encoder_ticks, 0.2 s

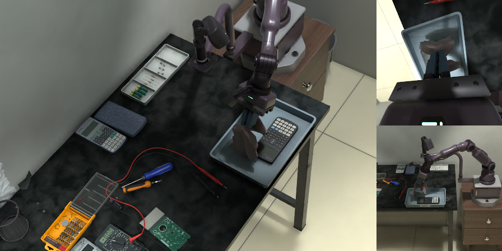R joints 54 38 -11 67 -8 55 -143, 240 -512 137, -4 -42 -91, -100 9 0, 5. Camera 833 -1374 1522, -42 44 -80, 80 59 -10
2663,2475,1921,2806,1957,2679,420,5

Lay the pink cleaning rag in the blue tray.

2658,2460,1925,2914,1947,2583,420,0
